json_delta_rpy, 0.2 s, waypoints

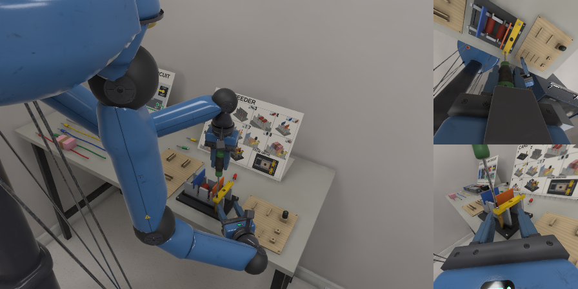R 410 -280 88, 67 74 -8, 74 -67 0, 50. L 434 -225 240, 0 0 -100, 26 -97 0, 30. Base. Camera -264 -581 855, 73 39 -57, 50 -86 5

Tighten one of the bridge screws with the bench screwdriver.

{"right": {"position": {"x": 0.3, "y": 0.1, "z": 0.2}, "rotation": {"roll": -0.1, "pitch": 0.1, "yaw": -0.2}}, "left": {"position": {"x": -2.6, "y": -0.9, "z": -2.3}, "rotation": {"roll": 0.4, "pitch": 0.1, "yaw": -49.4}, "grip": 0.00}, "base": {"forward": 0.3, "left": -0.5, "turn_left": 0.0}}
